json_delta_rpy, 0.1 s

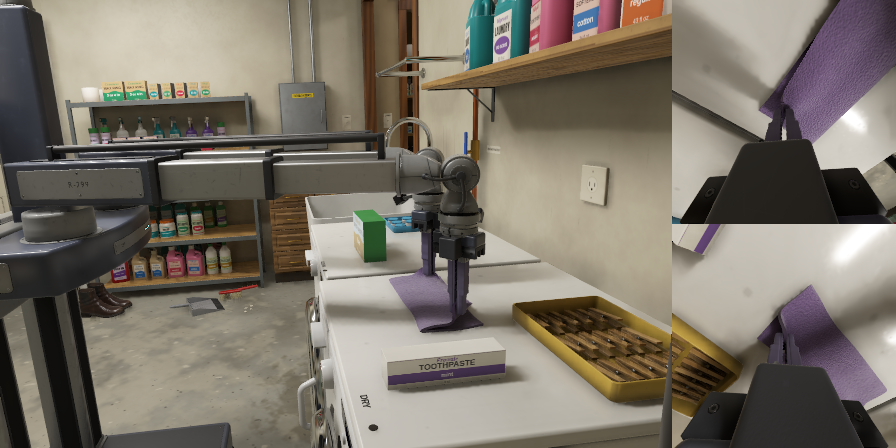R 806 -415 883, 0 0 -100, -66 75 0, 3. L 823 -198 883, 0 0 -100, -76 -65 0, 5. Camera 514 -1163 1216, 10 97 -22, 99 -12 -5

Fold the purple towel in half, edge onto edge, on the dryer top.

{"right": {"position": {"x": 1.9, "y": 0.0, "z": -0.1}, "rotation": {"roll": -0.3, "pitch": 0.3, "yaw": 0.0}, "grip": 0.20}, "left": {"position": {"x": 0.6, "y": 1.3, "z": -0.1}, "rotation": {"roll": 0.1, "pitch": 0.3, "yaw": 0.3}, "grip": 0.20}}
